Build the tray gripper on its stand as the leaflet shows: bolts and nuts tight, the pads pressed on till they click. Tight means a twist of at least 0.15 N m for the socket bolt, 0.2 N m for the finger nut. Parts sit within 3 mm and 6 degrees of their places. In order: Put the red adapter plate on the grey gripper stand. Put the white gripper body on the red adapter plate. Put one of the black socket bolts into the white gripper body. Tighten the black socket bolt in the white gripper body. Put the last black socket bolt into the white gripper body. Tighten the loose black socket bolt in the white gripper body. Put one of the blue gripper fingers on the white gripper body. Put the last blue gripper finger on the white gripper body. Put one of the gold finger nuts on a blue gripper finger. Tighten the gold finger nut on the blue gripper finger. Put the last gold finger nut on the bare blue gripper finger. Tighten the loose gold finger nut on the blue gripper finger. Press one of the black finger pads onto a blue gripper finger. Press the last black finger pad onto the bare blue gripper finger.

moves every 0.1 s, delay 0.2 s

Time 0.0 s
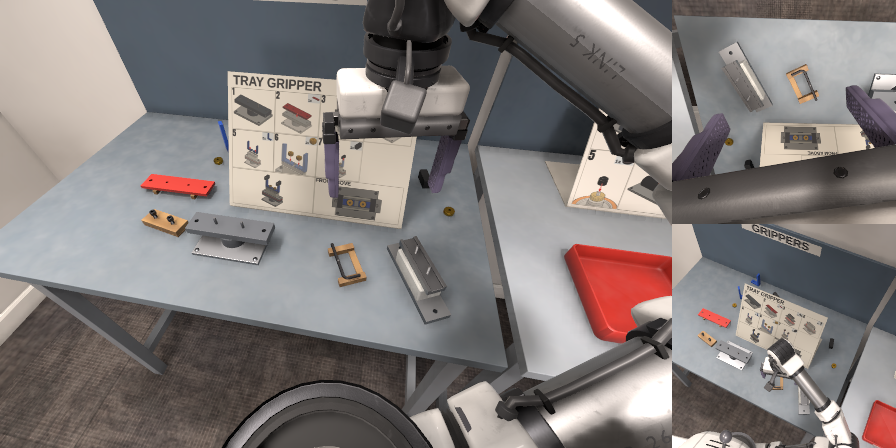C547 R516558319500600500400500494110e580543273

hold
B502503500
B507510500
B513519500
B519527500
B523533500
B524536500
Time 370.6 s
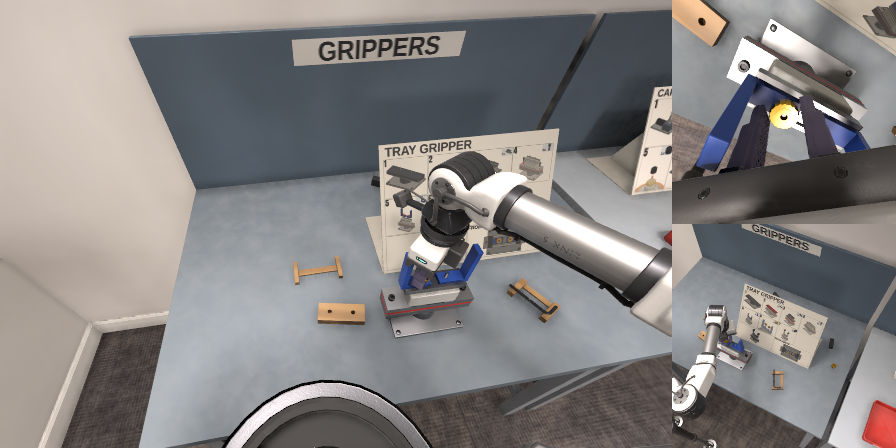C547 R542621328499600500563500578030e587553250

R500501500500465500500
R500501500500456500500
R500500500501454500500
R500500499501455500500
R500500499500455500500
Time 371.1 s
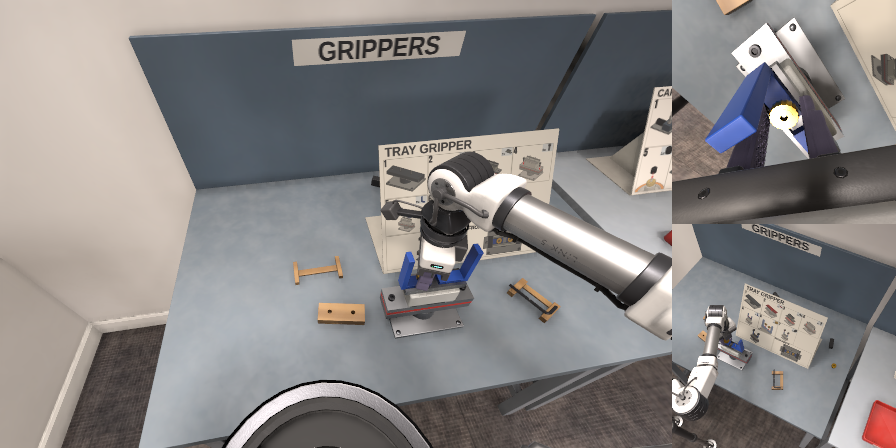C547 R542622328499600500509500600030e589557250

R500500500500455500500
R500500501500454500500
R500500500500454500500
R500500500500458500492
R500500500500474500500
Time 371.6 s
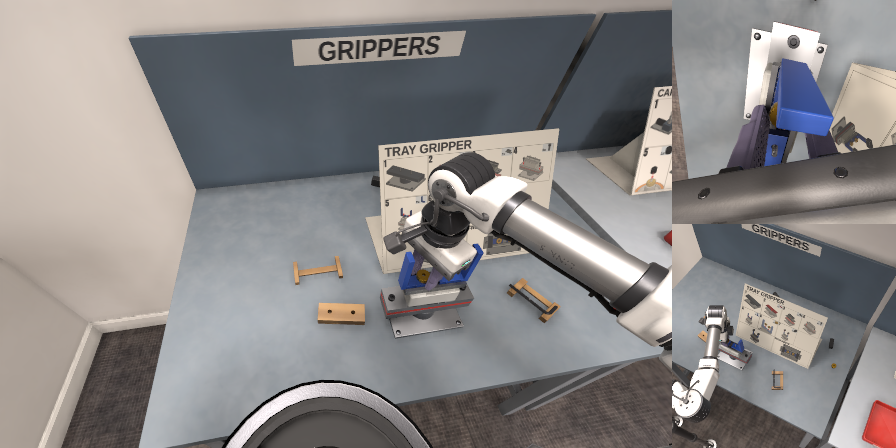C547 R542622328499600500426499567030e589562250

R500501500500490500500
hold
R500500500500503500500
R500500500500516499500
R500500500500530499500
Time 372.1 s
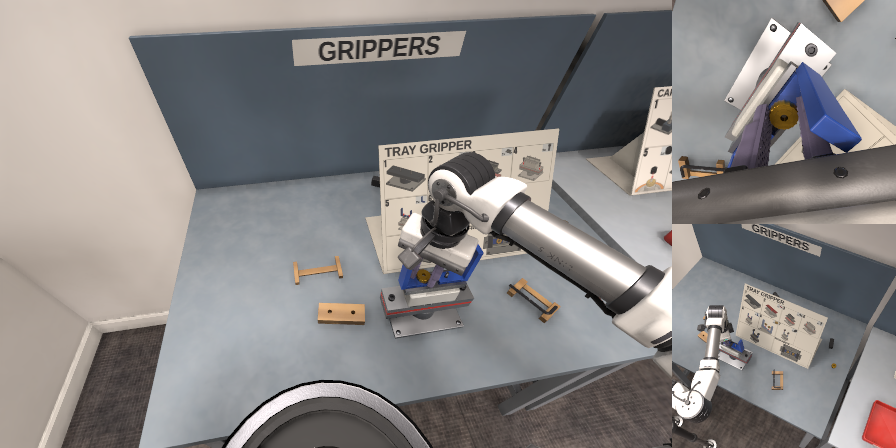C547 R542622328499600500419499558025e590564250

R500500500500536500500
R500500500500538500500
R500501500500538500500
R500501499500538500500
R500500499500538500500
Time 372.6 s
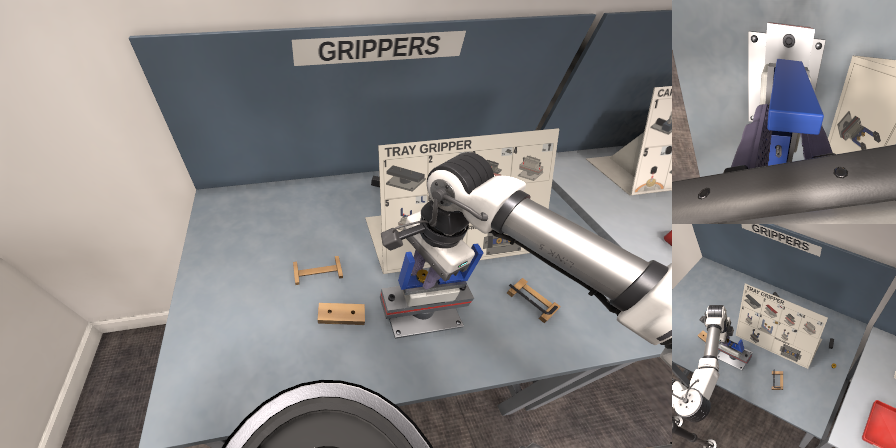C547 R542622328500600500473500596025e589560250

R500500499500538500500
R500500499500538500500
R500501499499537500500
R501501500499537500500
R501500500500535500505
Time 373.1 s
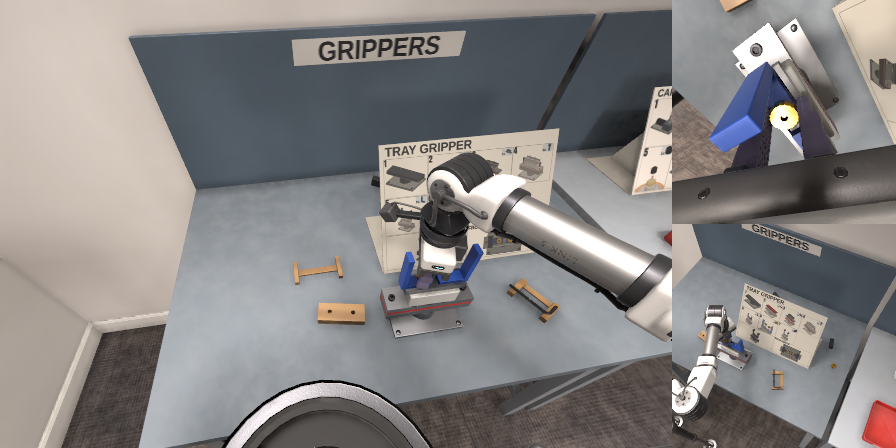C547 R542622328500600500540500591025e588555250

R500500500500523500500
hold
hold
hold
hold
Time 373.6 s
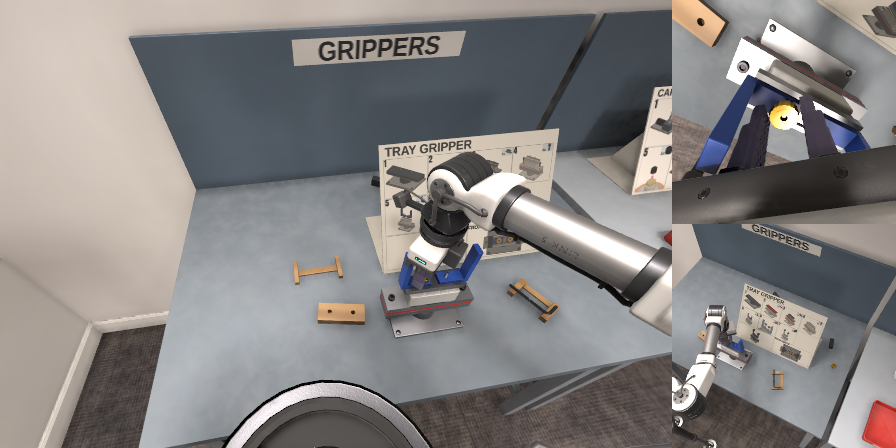C547 R542622328500600500564500577030e587553250

R500500500500497500500
R500500499500482500500
R500500499500465500500
R500500500500456500500
R500500500500454500500
R501500500500454500500
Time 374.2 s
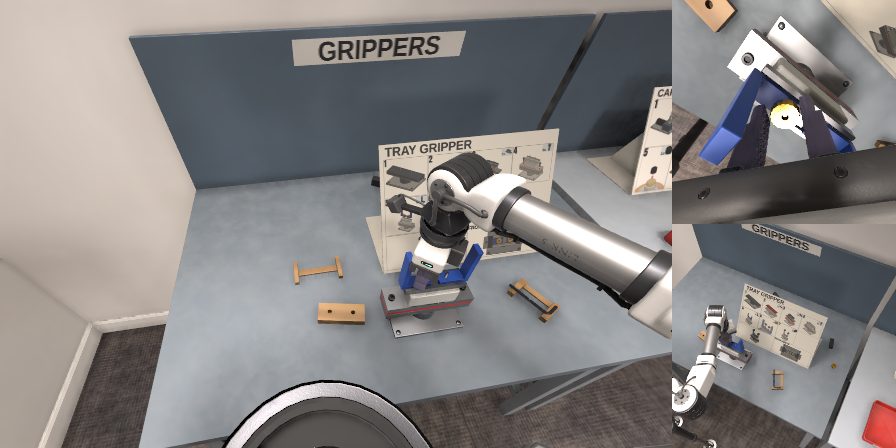C547 R542622328500600500534500594030e588556250

R500500500500455500500
R500500500500455500500
R500500500500455500500
R500500500500455500500
R500501500500457500492
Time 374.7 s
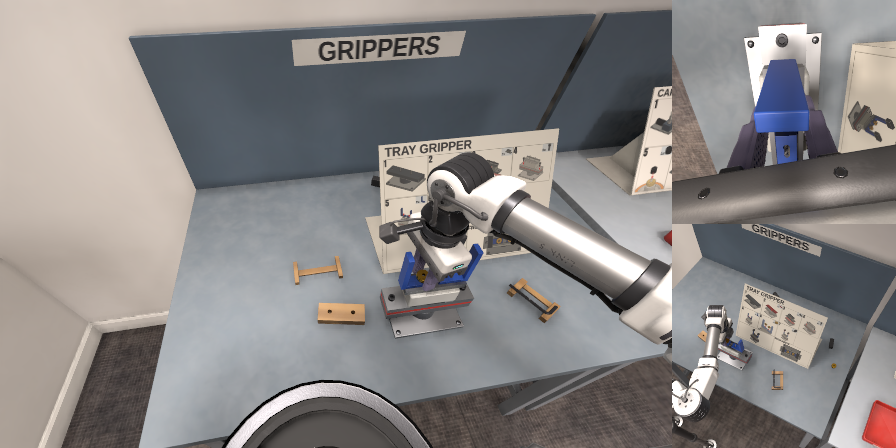C547 R542622328500600500452500588030e589561250

R500501500500473500500
R500500500500490500500
hold
R500500500500503500500
R500500500500516500500
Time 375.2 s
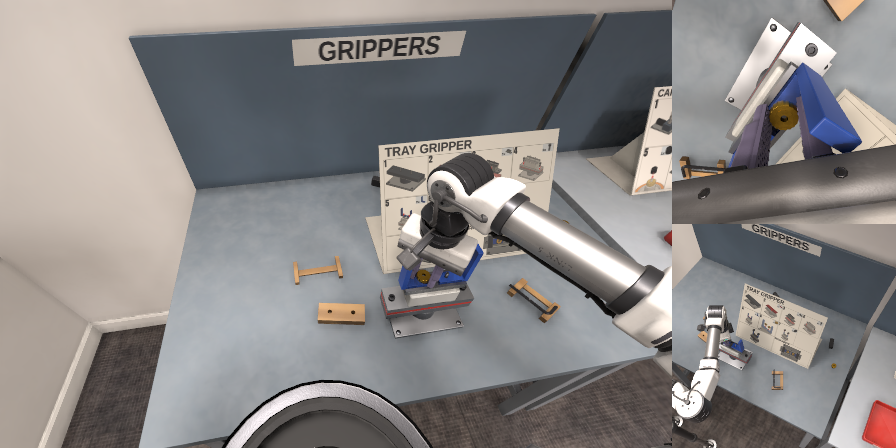C547 R542622328500600500416500555025e590563250

R500500500500530500500
R500499500500537500500
R501499500500538500500
R501499499500537500500
R501499499500537500500
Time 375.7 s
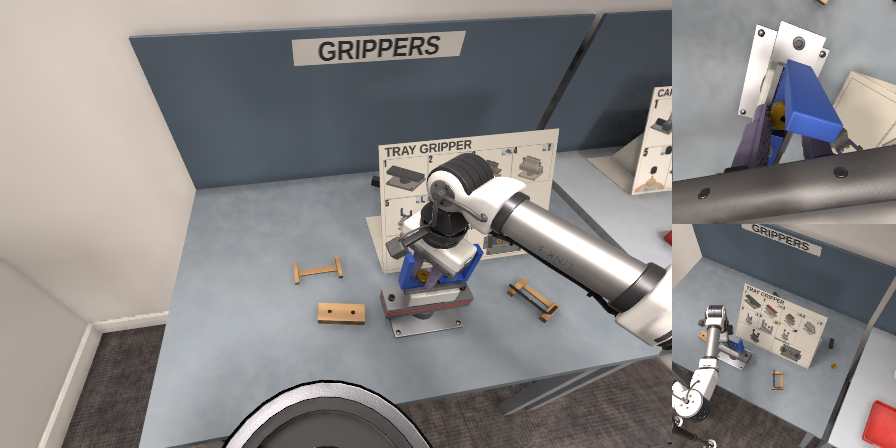C547 R542622328500600500453500588025e589560250

R501499499500538500500
R501499499499538500500e499495500
R501499499499538500500
R500500499500538500500
R501500499500538499500
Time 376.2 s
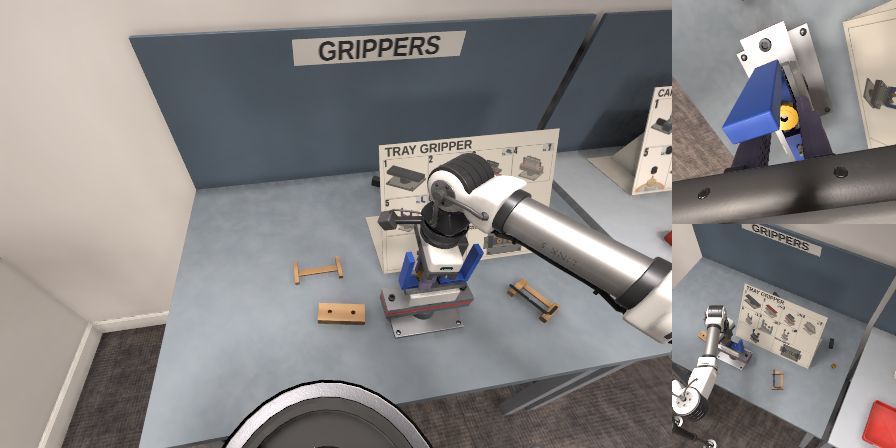C547 R542622328499600500514500599025e589557250

R501500499500535500500
R501500499500522500500
hold
R501500499499501499500
hold
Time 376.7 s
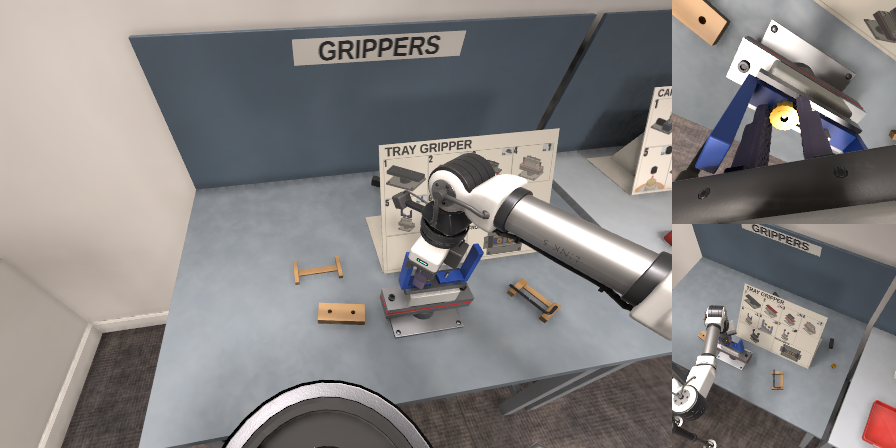C547 R542622328499600501563500577025e588554250

hold
R501500499500500500505
hold
hold
hold
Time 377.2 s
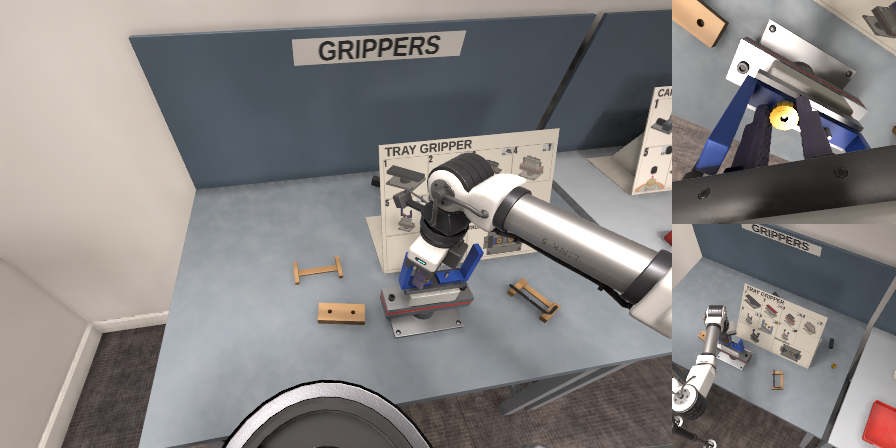C547 R543622328500600500564500577030e588553250

R500499500500496500500
R500499500500481500500
R500498500500464500500
R500499500500456500500
R500500500500455500500
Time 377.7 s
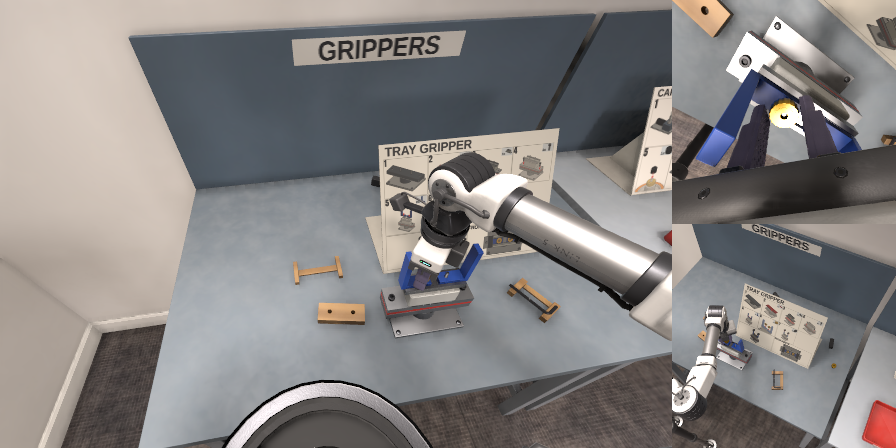C547 R543621328500600500533500594030e588555250

R500500499500455500500
R500499500500454500500
R500500500500454500500
R500500501500455500500
R500500500500455500500
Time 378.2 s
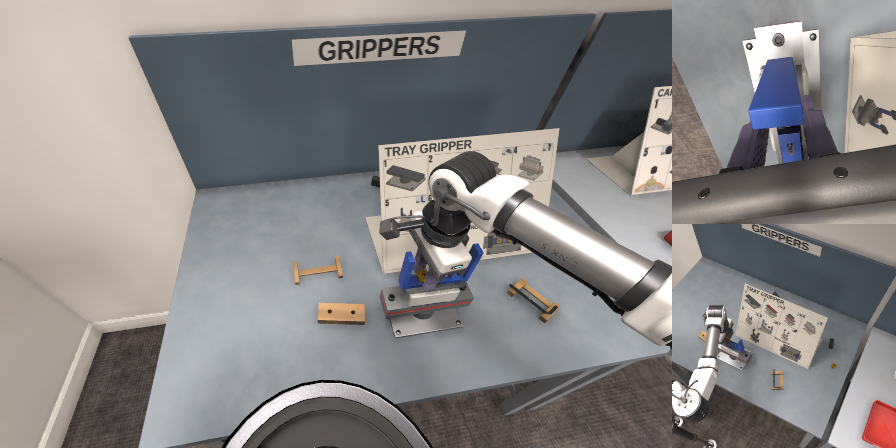C547 R543621328499600500452500588030e589561250

R500500501500458500492
R500500501500473500500
hold
R500500500500498500500
hold
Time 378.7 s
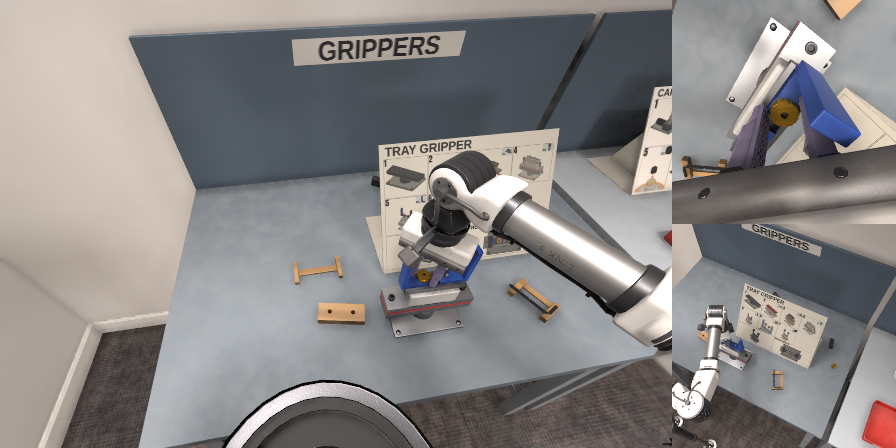C547 R543621328499600500416500555027e590564251

hold
R500500499500503500500
R500500499500516500500
R500500499500530500500
R500500499500537500500
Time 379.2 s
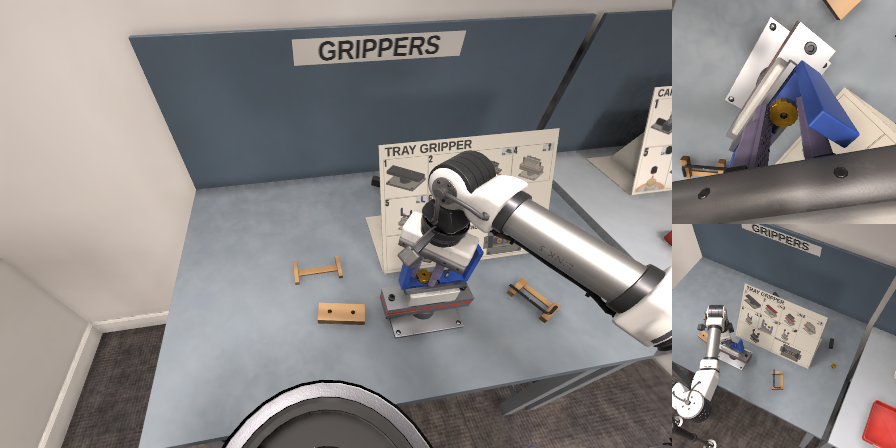C547 R543621328499600500422499562025e590563250

R500500499499538500500
R500500499499538500500
R500500499500538500500
R500500499500538500500
R500500499500538500500
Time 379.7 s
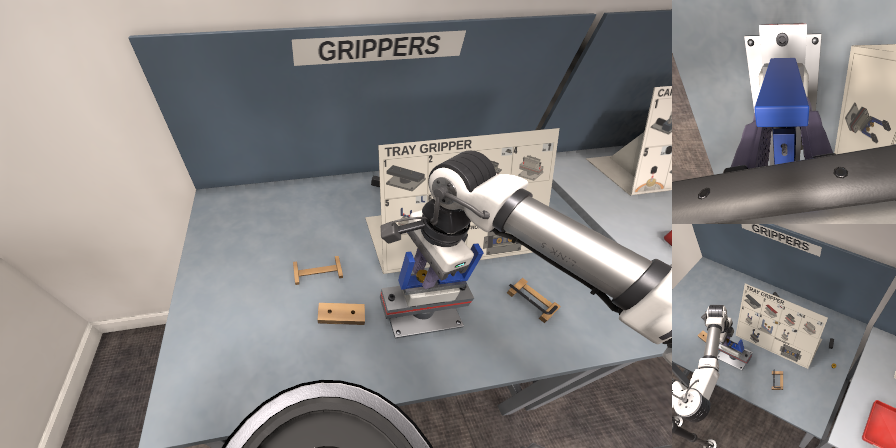C547 R543621328499600500485500599025e589559250

R500500499499538500500
R500500499499538500500
R500500499500538500500
R501500499500536500514
R501500499500523500505
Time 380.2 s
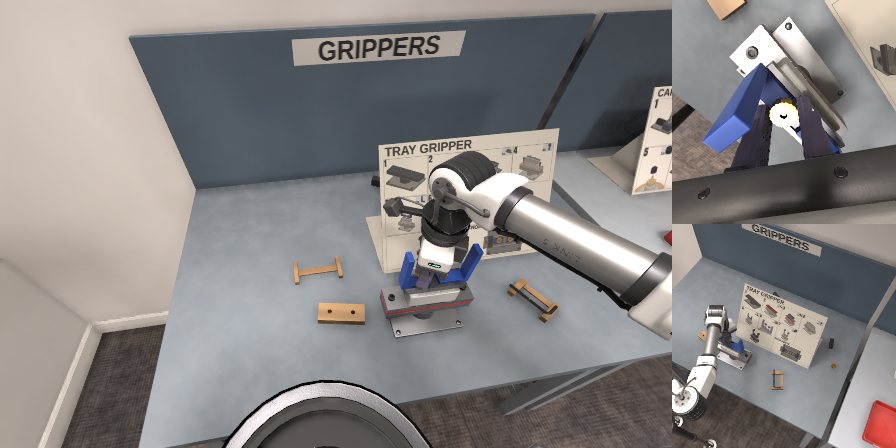C547 R543621328499600500546500589025e588554250

hold
hold
hold
R500500500
R499500500500497500500
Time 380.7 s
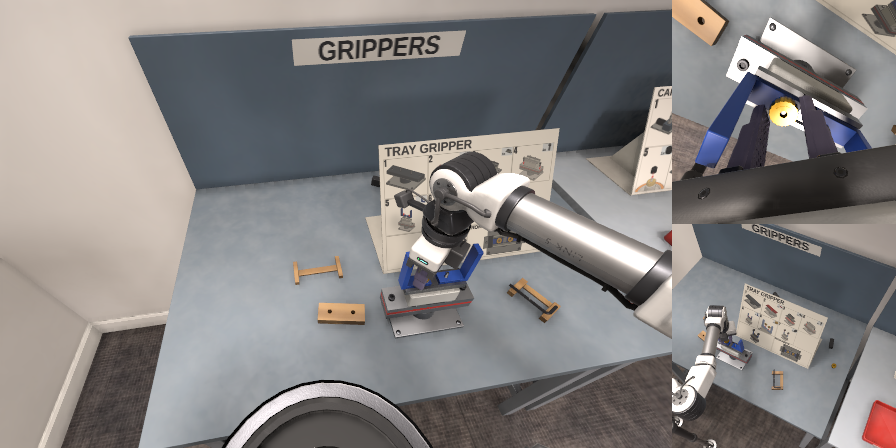C547 R543621328499600500563500577030e587553249

R499500500500481500500
R500500500500464500500
R500500500500456500500
R500500501500455500500
R500500500500455500500
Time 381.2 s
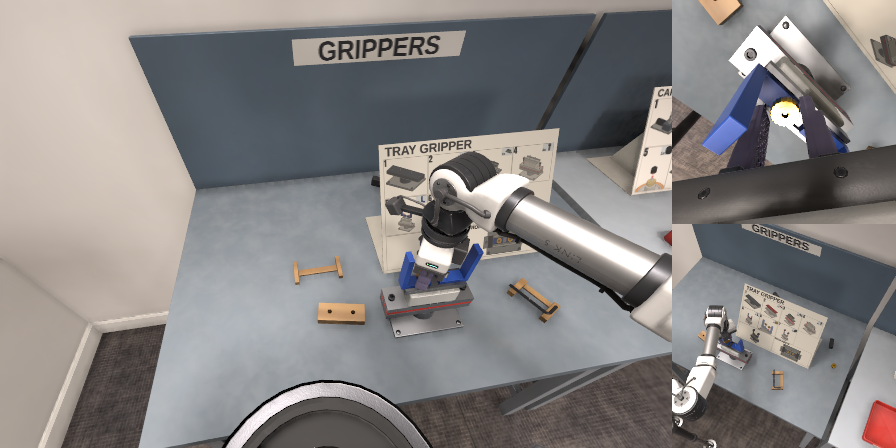C547 R543621328499600500525500597030e588556249

R500500500500455500500
R500500500500454500500
R500500500500454500500
R500500500500455500500
R500500500500458500492
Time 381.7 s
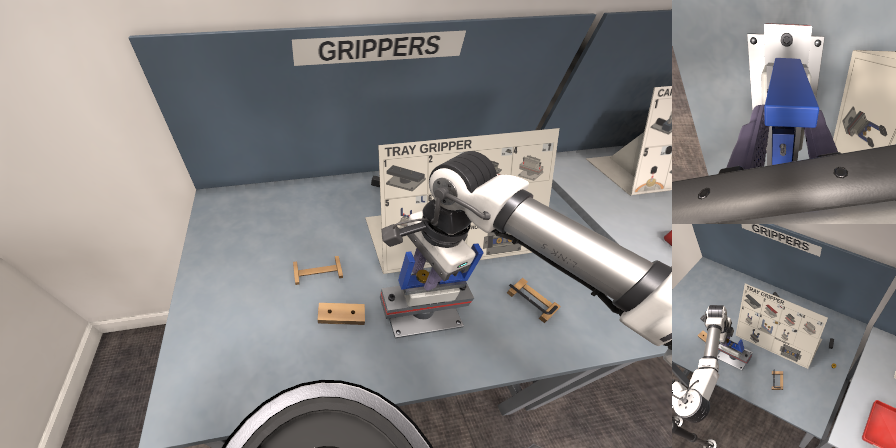C547 R543621328499600500445500583030e589561250

R500500500500473500500
hold
hold
hold
hold
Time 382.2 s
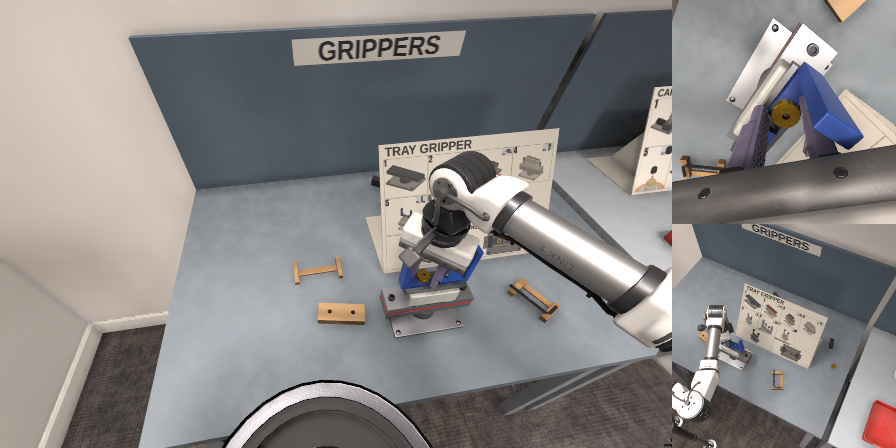C547 R542621328499600500416499555026e590564250

R501500499500503499500
R501500499500516499500
R501500499500529500500
R501500499500537500500
R501500499500539500500
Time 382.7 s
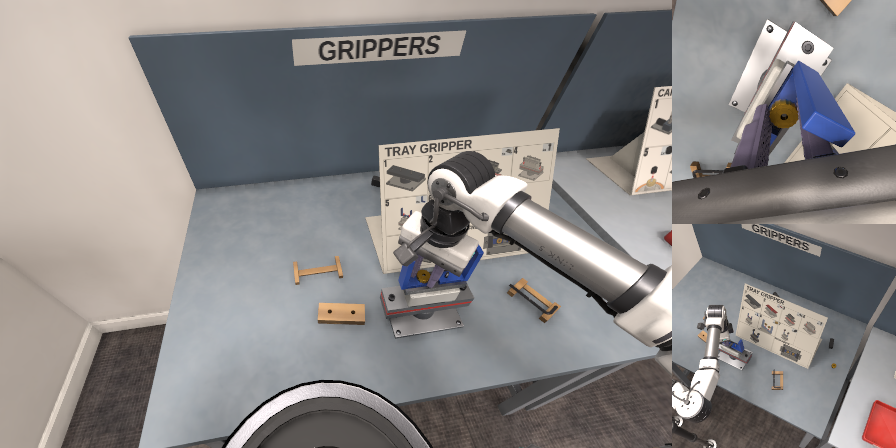C547 R542621328499600500430500571025e589562250

R501500499499539500500
R501500499499539500500
R501500499500539500500
R501500499500539499500
R501500499499539499500e499494501
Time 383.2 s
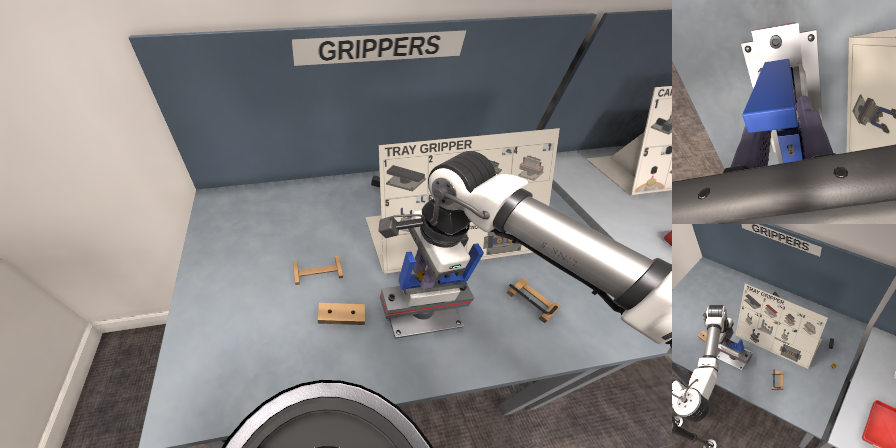C547 R542621328499600500492500600025e589558250

R501500499499539500500
R501500499500539500500
R501500499500536500500
R501500499499523500500
hold
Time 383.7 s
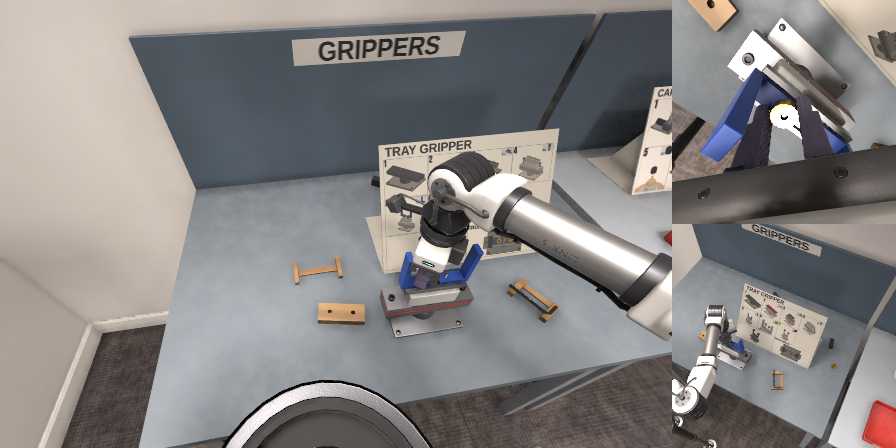C547 R542621328499600501560500580025e588555250

hold
hold
R501500499500501500514
R501500499500501500505
hold
hold
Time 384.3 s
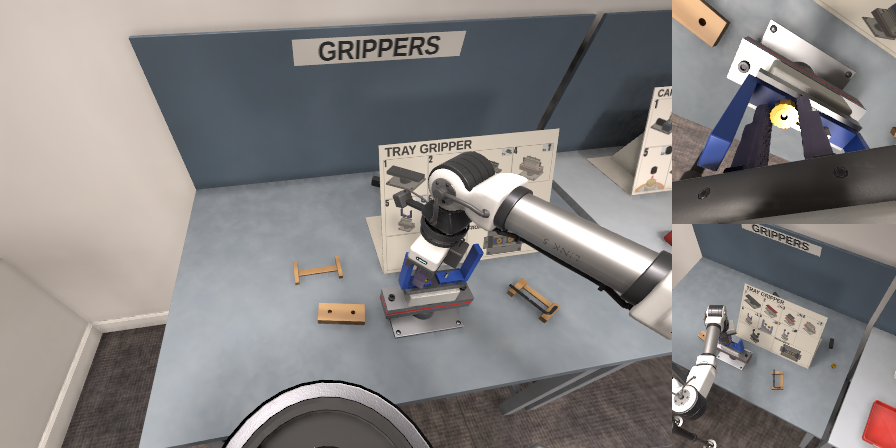C547 R542621328499600501563500578026e588554250

R500500500500490499500
R500501500500473500500
R501501499500460500500
R501500499500455500500
R500500500500455500500
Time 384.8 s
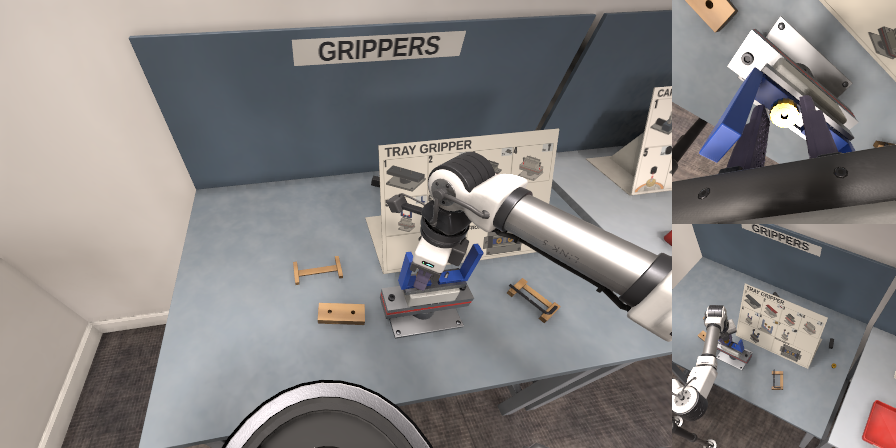C547 R543622328500600500534500594030e588557250

R500500500500455500500
R500500500500455500500
R500500500500455500500
R500500500500455500500
R500500500500455500500
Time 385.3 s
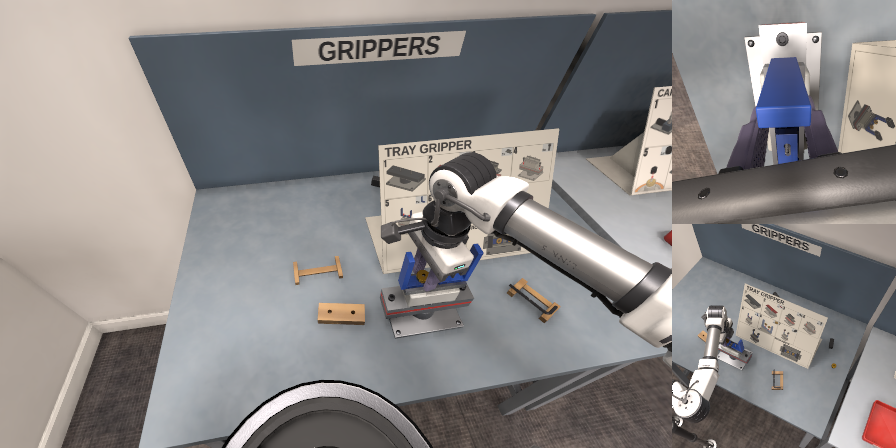C547 R543622328499600500446500584030e589562250

R500500500500465500492
R500500500500482500500
hold
R501500499
R501500499500509500500
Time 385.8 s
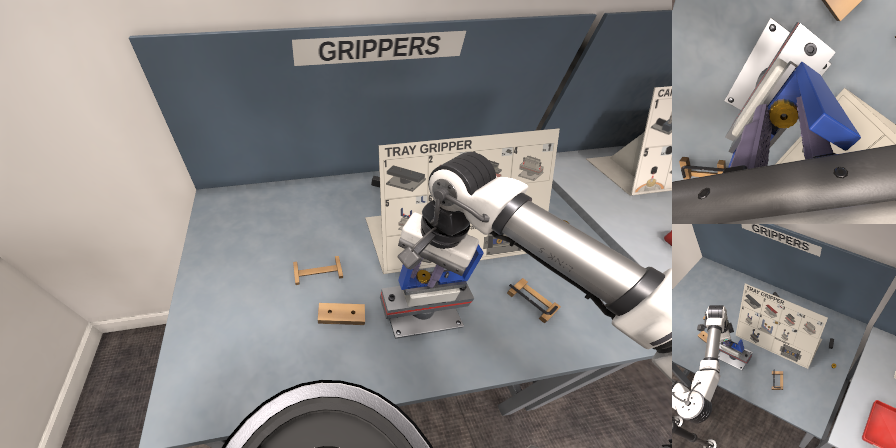C547 R543621328499600500417499555025e590565250

R501500499500524500500
R501500499499535499500
R501500499499538499500
R501500499500539500500
R501500499500539500500
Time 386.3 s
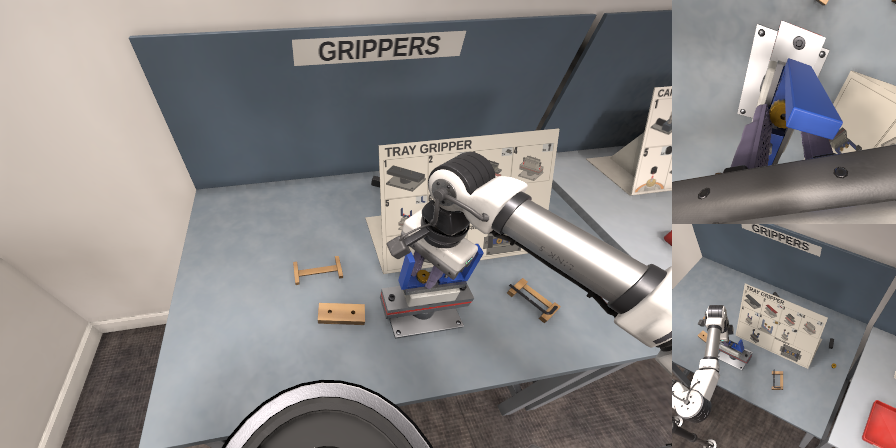C547 R542622328500600500446500584025e589562250

R501500499500539500500
R501500499499539500500
R501500499499539500500
R501500499499540500500
R501500499500540499500
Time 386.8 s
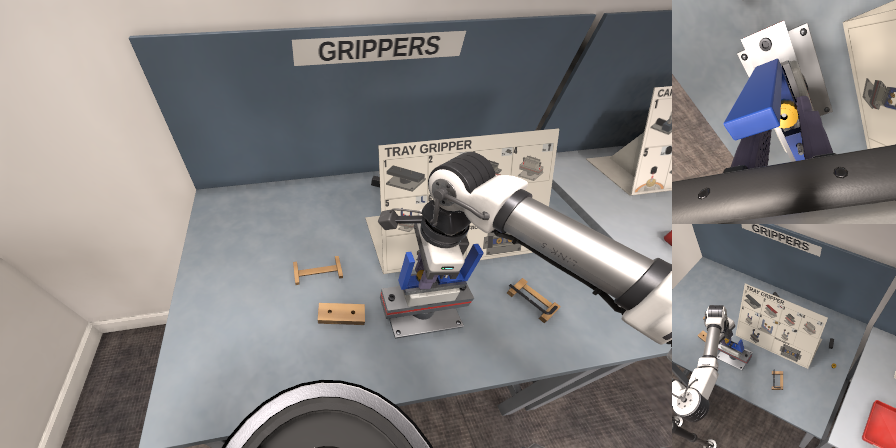C547 R542622328499600500513500599025e589558250

R502500499500539499500
R502500499499530500514
R502500499499516500505
hold
hold
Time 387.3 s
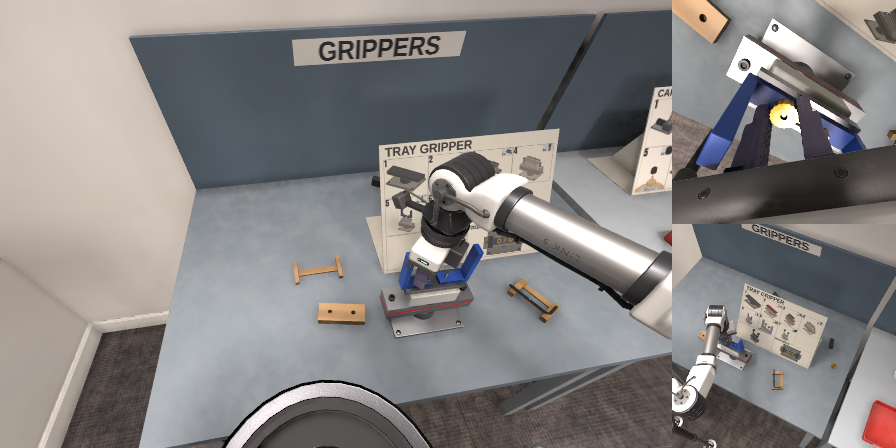C547 R543622328499600500563500578032e588554250

R500500500500491500500
R499500500500473500500
R500500500500459500500
R500500499500455500500
R500500499500455500500
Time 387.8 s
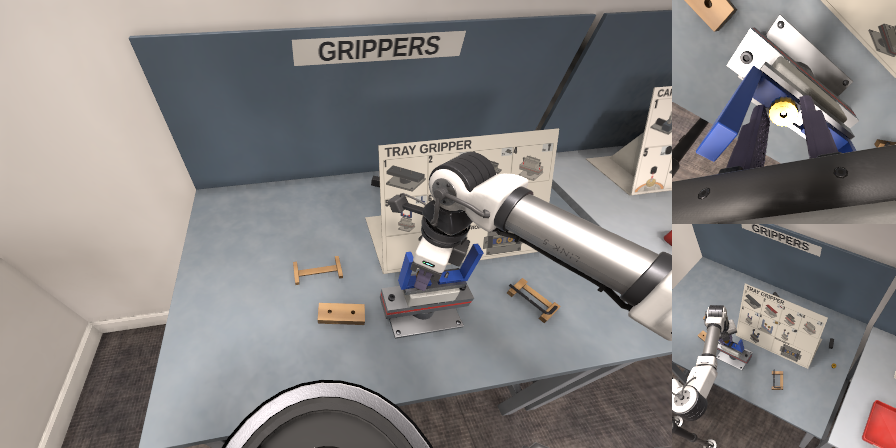C547 R543622328500600500534500594030e588556250

R500500500500455500500
R500500501500454500500
R500500501500454500500
R500500500500455500500
R500500500500455500500
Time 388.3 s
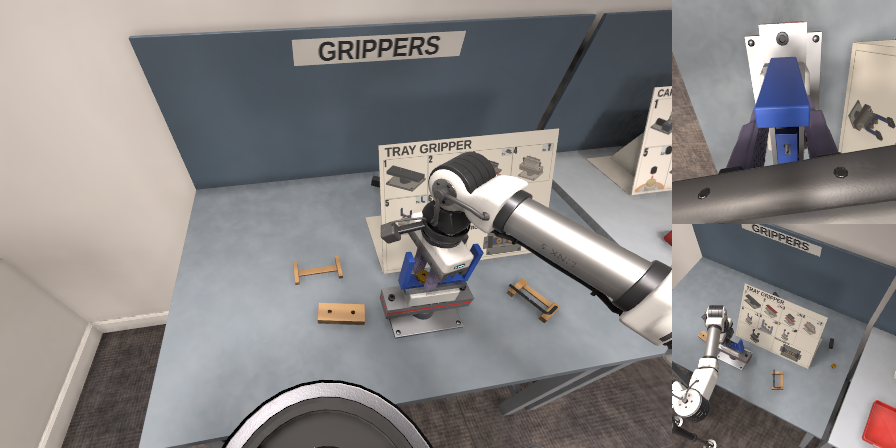C547 R543621328500600500453500588030e589561250

R500500500500465500492
R500500500500482500500
hold
hold
R501500499500509500500
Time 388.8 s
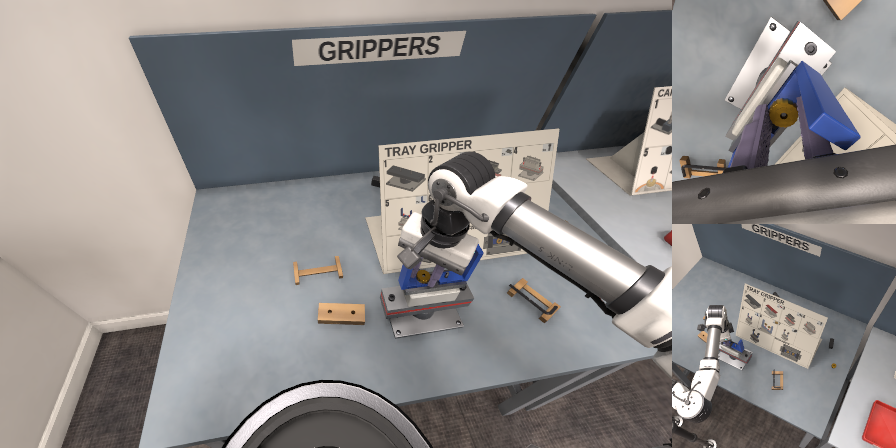C547 R543621328500600500416500555025e590564250

R501500499500524500500
R501500499500535500500
R501500499499539500500
R501500499499539500500
R501500498500539500500
